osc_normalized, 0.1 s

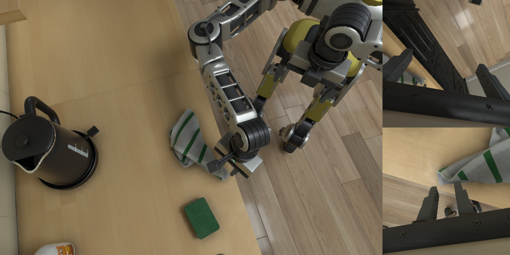R 559 -118 964, 17 -4 -98, -26 -97 0, 28. L 337 -55 1129, 0 0 -100, 0 100 0, 110. Camera 743 -134 1706, -30 -17 -94, -48 88 0

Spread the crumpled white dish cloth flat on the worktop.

[-0.026, -0.007, -0.034, -0.019, -0.059, -0.069, 0.44, 0.000, 0.000, 0.000, 0.000, 0.000, 0.000, -1.00]
